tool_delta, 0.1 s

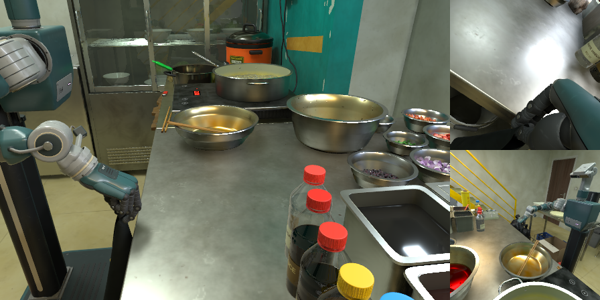R -225 434 584, 1 100 1, 99 -1 12, 0, tips 15 43 124, 25 50 126, 6 49 125, -10 43 56, -22 41 51. Camera 1253, 0 43 91, 100 0 0

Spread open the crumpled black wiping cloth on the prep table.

R505528500500500500500t506538477i492478489m499482489r500500500l500500500
